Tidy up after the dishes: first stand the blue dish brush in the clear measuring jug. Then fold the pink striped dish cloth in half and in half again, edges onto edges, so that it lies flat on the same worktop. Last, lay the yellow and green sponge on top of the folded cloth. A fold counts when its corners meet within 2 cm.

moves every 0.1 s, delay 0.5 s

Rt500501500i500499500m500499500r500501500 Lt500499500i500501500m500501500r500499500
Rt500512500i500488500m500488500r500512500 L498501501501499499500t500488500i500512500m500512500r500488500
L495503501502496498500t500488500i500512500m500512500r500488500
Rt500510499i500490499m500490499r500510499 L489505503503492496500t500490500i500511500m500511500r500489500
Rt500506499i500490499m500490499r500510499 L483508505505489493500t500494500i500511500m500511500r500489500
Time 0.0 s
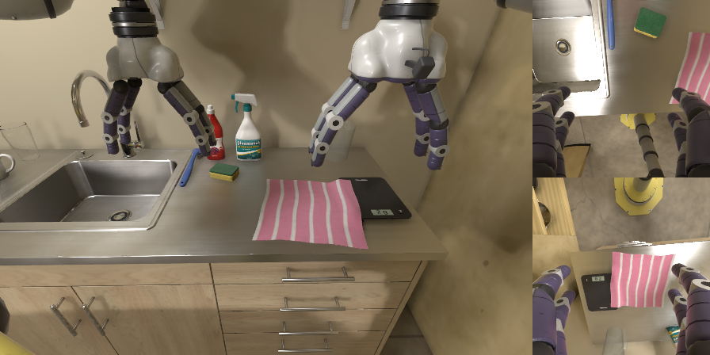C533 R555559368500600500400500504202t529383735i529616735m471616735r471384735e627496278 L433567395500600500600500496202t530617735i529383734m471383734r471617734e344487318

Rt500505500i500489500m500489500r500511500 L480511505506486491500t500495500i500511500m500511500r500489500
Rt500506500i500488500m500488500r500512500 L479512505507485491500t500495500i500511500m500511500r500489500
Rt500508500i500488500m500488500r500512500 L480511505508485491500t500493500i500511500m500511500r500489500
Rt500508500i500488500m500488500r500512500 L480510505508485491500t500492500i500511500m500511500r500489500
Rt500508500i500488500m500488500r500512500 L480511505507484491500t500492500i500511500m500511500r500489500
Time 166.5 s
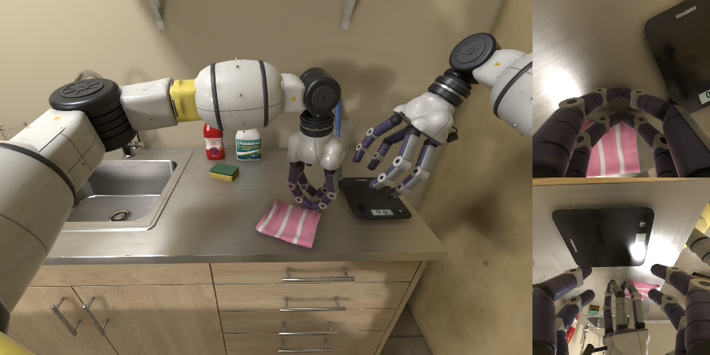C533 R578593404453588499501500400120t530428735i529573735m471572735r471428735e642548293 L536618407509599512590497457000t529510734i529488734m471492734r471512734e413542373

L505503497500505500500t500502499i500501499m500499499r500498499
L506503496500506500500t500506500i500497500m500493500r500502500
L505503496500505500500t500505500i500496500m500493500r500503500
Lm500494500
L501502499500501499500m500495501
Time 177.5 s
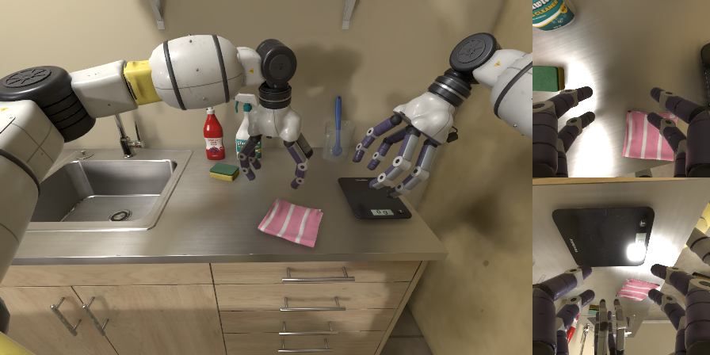C533 R577593404452588500501500400120t530428735i529573735m471572735r471428735e642548292 L503604422503599515596502471117t529571735i529429735m471429735r471571735e392536369

L464500521500501501500
L469506519
L474511516
L478514514
L481512512
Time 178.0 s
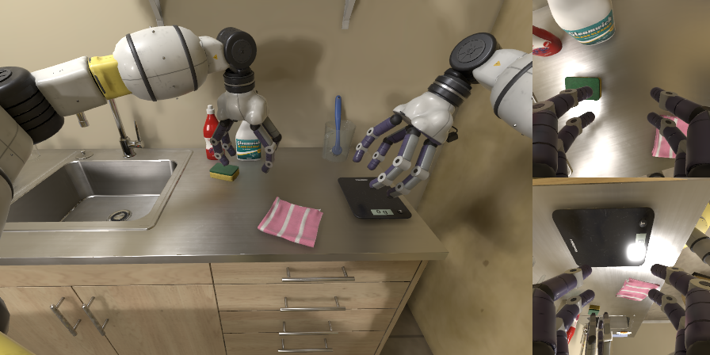C533 R577593404452588500501500400120t530428735i529573735m471572735r471428735e642548293 L480598436504599513595500469117t529571735i529429735m471429735r471571735e377536366

L486508508
L492505505501500500500
L497503502
hold
R500500500 L500500500
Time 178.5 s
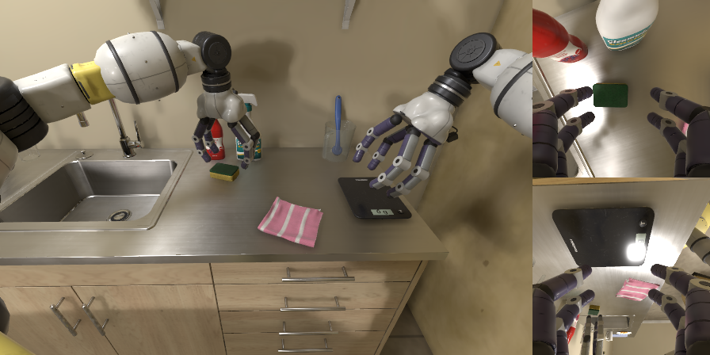C533 R577593404452588500501500400120t530428735i529573735m471572735r471428735e642547292 L464602445504599512595500468117t529571735i529429735m471429735r471571735e369540364

hold
hold
L500503500
L500507500499500500500
L499513500498500501500
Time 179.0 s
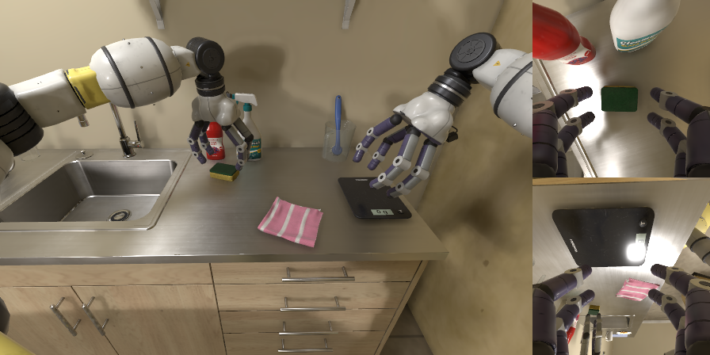C533 R577593404452588499501500400120t530428735i529573735m471572735r471428735e642547292 L460604448504599513595500468117t529571735i529429735m471429735r471571735e366542364

L499518501497500501500
L499520501497500501500e504504502
L499519501497500501500
L499514500
L500509501
L499504500500500500500
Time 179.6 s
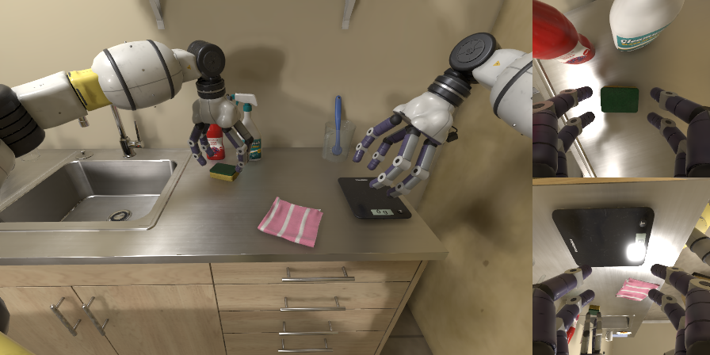C533 R577593404453588499501500400120t530428735i529573735m471572735r471428735e642547293 L460607448504599511595500468117t529571735i529429735m471429735r471571735e367543364

L500501500
hold
Lt500494500i500506500m500506500r500494500
Lt500488500i500512500m500512500r500488500
Lt500488500i500512500m500512500r500488500
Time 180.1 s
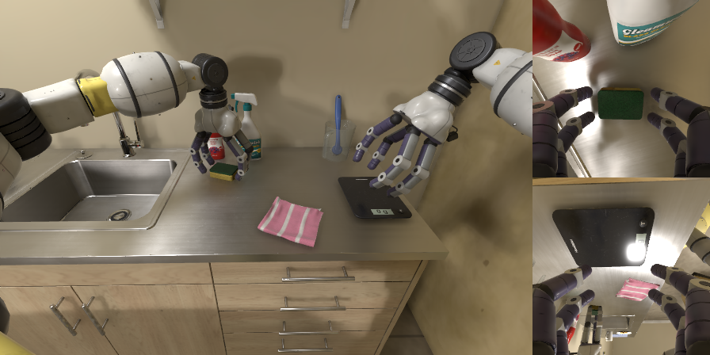C533 R577593404453588499501500400120t530428735i529573735m471572735r471428735e642547293 L459616448502600507595500468117t529571735i529429735m471429735r471571735e369545365

Lt500488500i500512500m500512500r500488500
Lt500499500i500501500m500501500r500499500
Lt500496499i500506499m500506499r500494499
Lt500493499i500510499m500510499r500490499
Lt500491498i500513498m500513498r500487498
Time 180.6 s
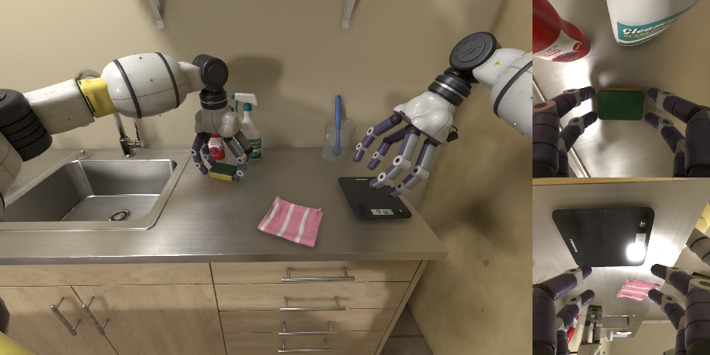C533 R577593404453588499501500400120t530428735i529573735m471572735r471428735e642547293 L459616448502600507595500468100t529562735i529437735m471437735r471563735e369545365

Lt500492499i500511499m500511499r500489499
Lt500492500i500510499m500510499r500490499
Lt500493500i500509499m500509499r500491499
Lt500494499
Lt500496500i500505500m500505500r500495500
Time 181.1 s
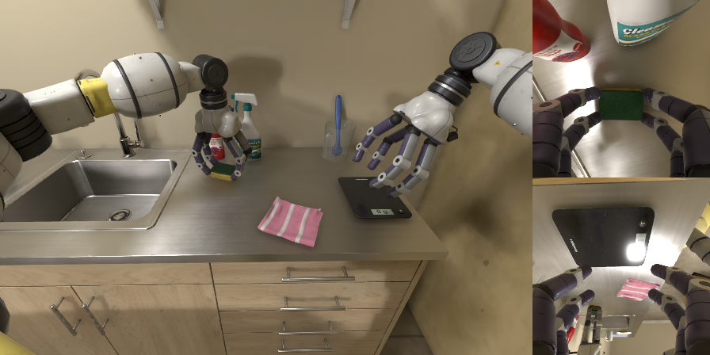C533 R577593404453588499501500400120t530428735i529573735m471572735r471428735e642547293 L459616448502600507595500468079t529553734i529448734m471448734r471552734e369545365

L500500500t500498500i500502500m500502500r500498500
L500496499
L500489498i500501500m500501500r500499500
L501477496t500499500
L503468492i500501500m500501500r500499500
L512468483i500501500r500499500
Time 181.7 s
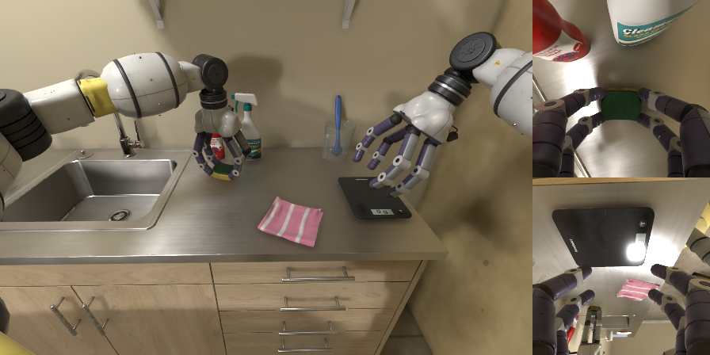C533 R577593404453588499501500400120t530428735i529573735m471572735r471428735e642547293 L459616448502600507595500468064t529545734i529456734m471456734r471544734e369545365

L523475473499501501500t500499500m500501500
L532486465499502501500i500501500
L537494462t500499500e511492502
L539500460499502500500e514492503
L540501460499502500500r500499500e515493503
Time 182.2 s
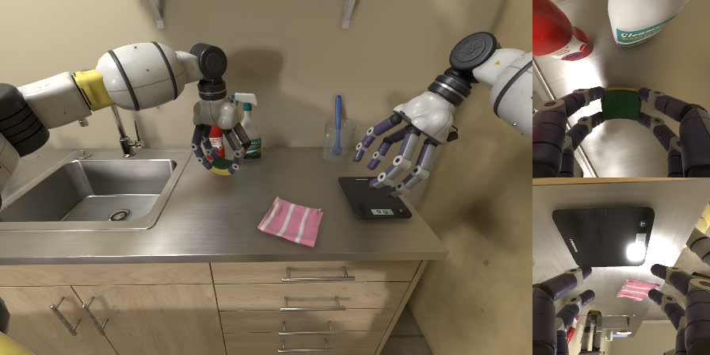C533 R577593404452588499501500400120t530428735i529573735m471572735r471428735e642547293 L460607446503600507595500468066t529546734i529454734m471454734r471546734e369542364

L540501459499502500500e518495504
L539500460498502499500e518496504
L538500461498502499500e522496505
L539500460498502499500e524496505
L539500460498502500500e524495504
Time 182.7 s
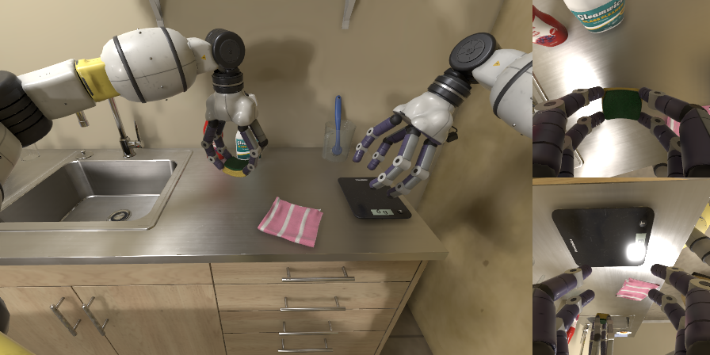C533 R577593404452588499501500400120t530428735i529573735m471572735r471428735e642547293 L476599429502600508594501466068t529547735i529453735m471453735r471547735e373537365

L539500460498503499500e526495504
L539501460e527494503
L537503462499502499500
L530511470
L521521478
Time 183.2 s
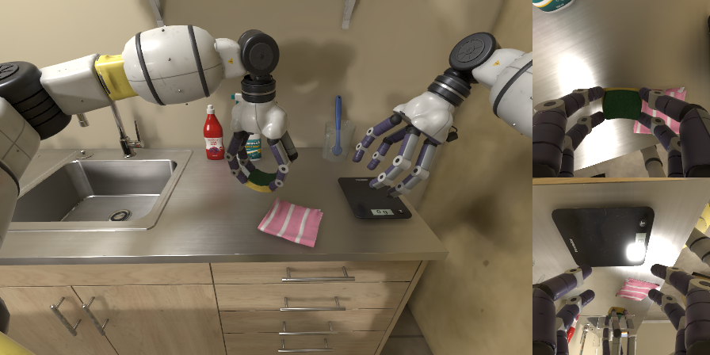C533 R577593404453588499501500400120t530428735i529573735m471572735r471428735e642547293 L497599408502600508593501463068t529547735i529453735m471453735r471548735e384533367

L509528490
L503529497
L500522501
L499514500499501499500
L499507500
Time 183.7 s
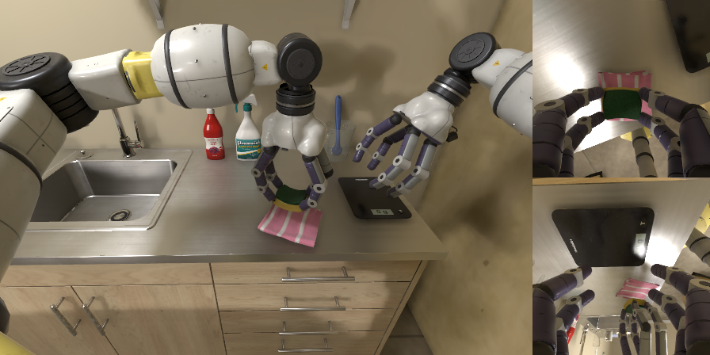C533 R577593404452588499502500400120t530428735i529573735m471572735r471428735e641547293 L517601388502600508592502460068t529547735i529453735m471453735r471548735e398530369

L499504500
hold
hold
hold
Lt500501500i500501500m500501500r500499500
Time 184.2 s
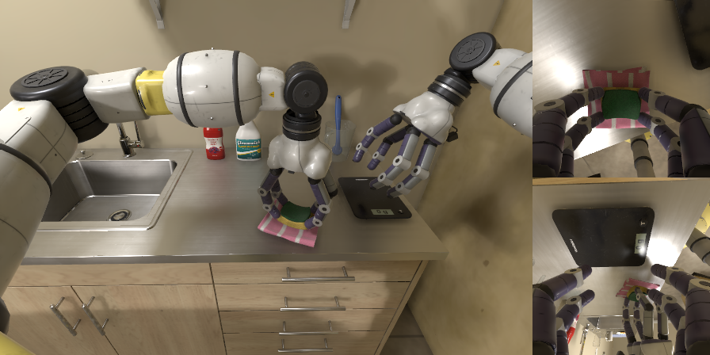C533 R577593404453588499501500400120t530428735i529573735m471572735r471428735e642547292 L520613385502600507591501459069t529547735i529453735m471453735r471548735e400536371

Lt500507500i500494500m500493500r500506500
Lt500514500i500486500m500486500r500513500
Lt500514500i500486500m500486500r500514500
Lt500510500i500489500m500489500r500511500
Lt500504500i500495500m500495500r500505500
hold
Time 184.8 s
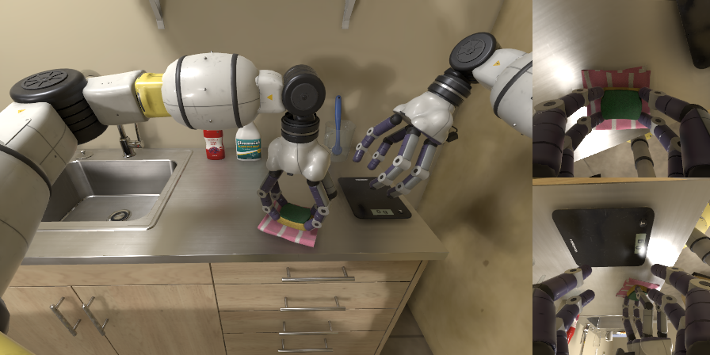C533 R577593404452588499501500400120t530428735i529573735m471572735r471428735e642547293 L519614385503600507591500459072t529549735i529451735m471452735r471549735e399537371

hold
L500499500t500506500i500494500m500494500r500506500
L500496500
L501491500
L501486500
L500477500e503487497
L500465500e502481495
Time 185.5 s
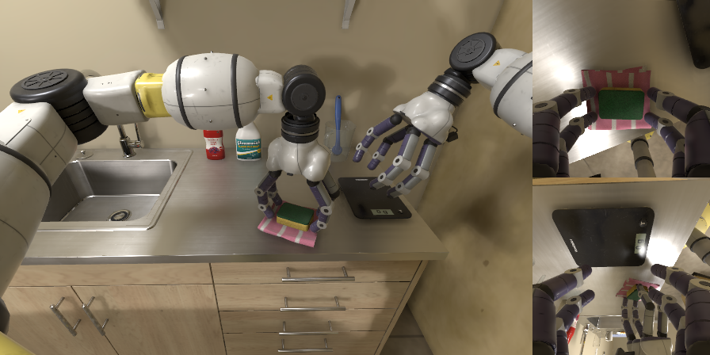C533 R577593404453588499501500400120t530428735i529573735m471572735r471428735e642547293 L519614385503600507591500459103t529564735i529436735m471436735r471564735e399537371

L500455500e505478494
L500452500e505478493
L500453501e506478493
L500456501e507479493
L501465500
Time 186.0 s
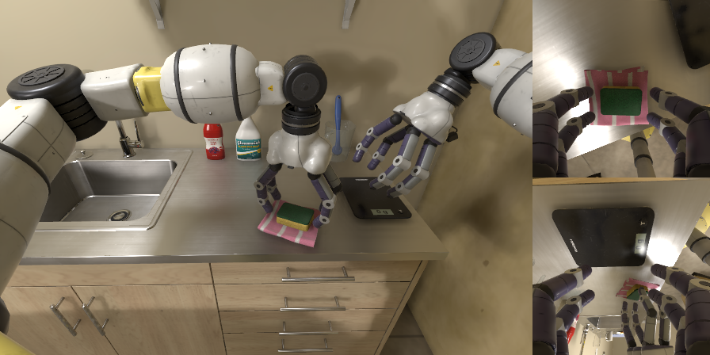C533 R577593404452588499501500400120t530428735i529573735m471572735r471428735e642547292 L519608385503600507591500459115t529570735i529430735m471430735r471570735e400534370

L500477500
L500489500
L500496500
hold
hold
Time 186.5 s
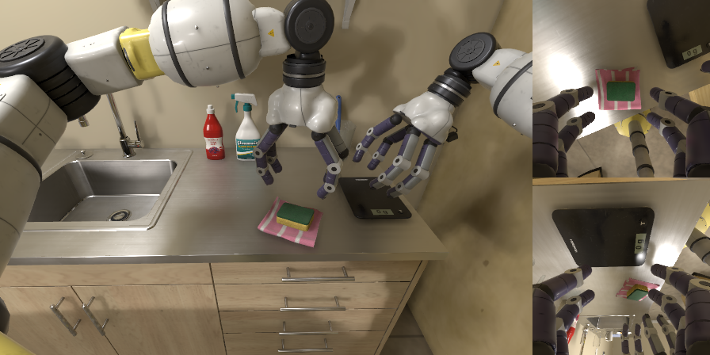C533 R577593404452588499501500400120t530428735i529573735m471572735r471428735e642547293 L519584385504600507591499459115t529570735i529430735m471430735r471570735e402523366

hold
hold
hold
hold
hold
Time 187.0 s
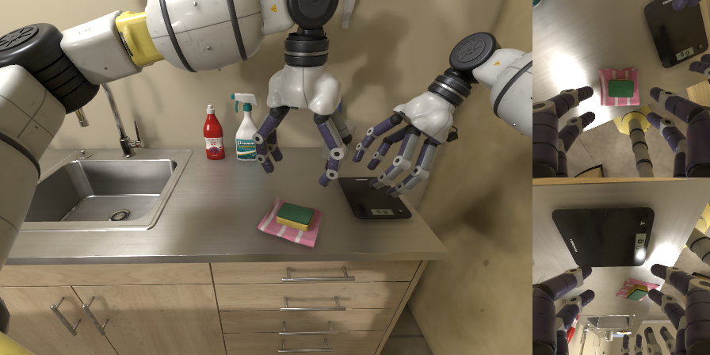C533 R577593404453588499501500400120t530428735i529573735m471572735r471428735e642547293 L520577385503600507591500459115t529570735i529430735m471430735r471570735e403519365

hold
hold
hold
hold
hold
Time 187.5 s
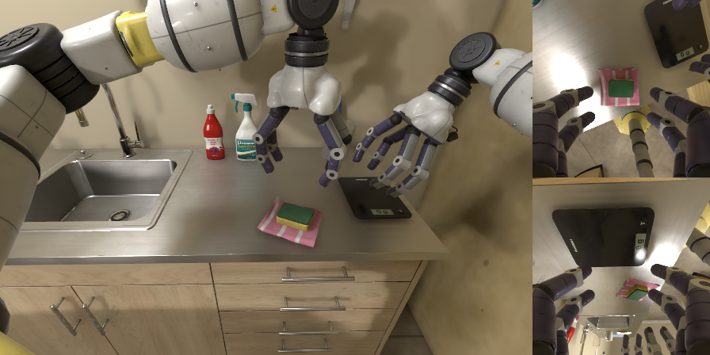C533 R577593404453588499501500400120t530428735i529573735m471572735r471428735e642547293 L520577385503600507591500459115t529570735i529430735m471430735r471570735e403519365

hold
hold
hold
hold
hold
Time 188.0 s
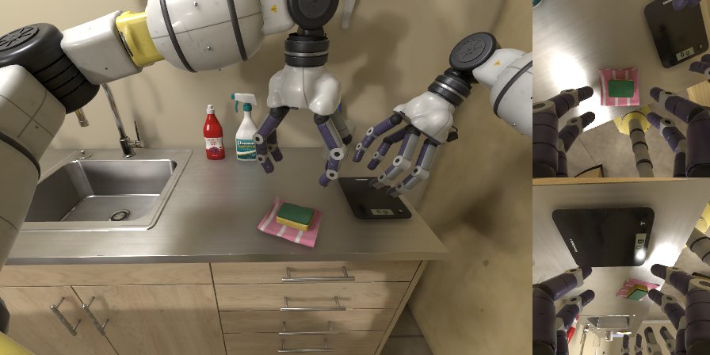C533 R577593404453588499501500400120t530428735i529573735m471572735r471428735e642547293 L520577385503600507591500459115t529570735i529430735m471430735r471570735e403519365

done
